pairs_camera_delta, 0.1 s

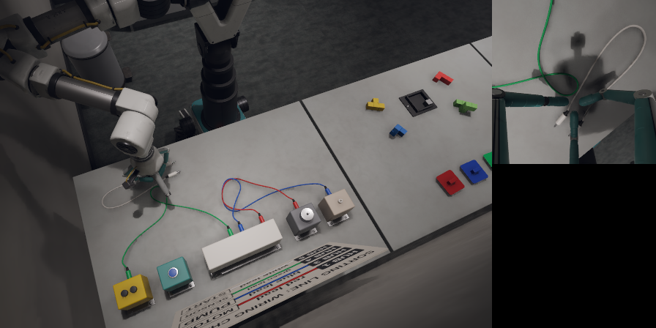R -268 57 966, -5 42 90, -59 -74 32, 21, tips 0 -17 168, 15 8 167, -14 9 168. Base. Camera 910, 5 -43 -90

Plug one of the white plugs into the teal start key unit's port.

position x=+8 y=-5 z=+7 rotation rx=+0.1 ry=-0.2 rz=-0.5 grip=-1 thumb thumb_x=+0 thumb_y=+0 thumb_z=+0 index index_x=+0 index_y=+0 index_z=+0 middle middle_x=+0 middle_y=+0 middle_z=+0 | base forward=+0 left=+0 turn_left=+0.0
